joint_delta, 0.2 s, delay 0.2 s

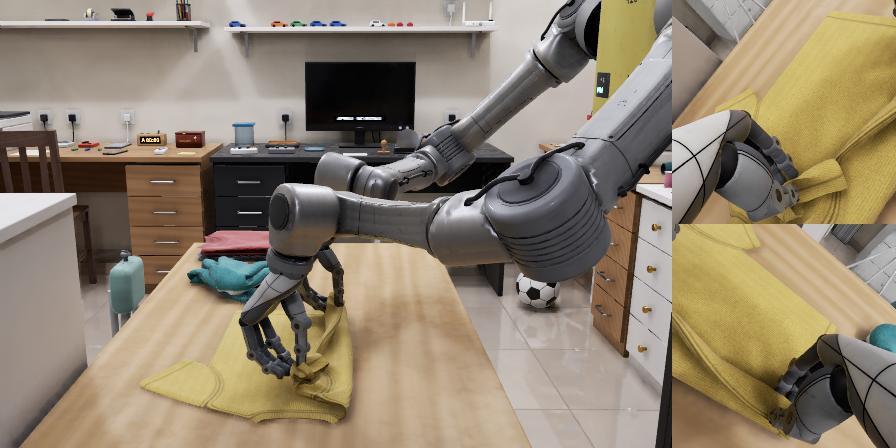R joints 38 27 -58 95 35 -86 64, 578 -87 797, -41 1 -91, 91 -1 -41, 8, tips 17 40 134, 25 63 135, 6 64 135, -11 63 131. L joints 42 35 -59 89 45 -71 36, 632 163 797, -34 13 -93, -87 33 37, 6, tips 16 -38 134, 25 -60 136, 7 -60 135, -11 -60 131. Torso joints 804. Base. Camera 562 1057 1222, 1 -97 -24, -100 -1 0

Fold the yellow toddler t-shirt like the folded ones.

R472510479528376552535513t499493500i500506500m500505500r500506500 L465511514525419575520510t499503500i500493500m500493500r500494500 B500500500
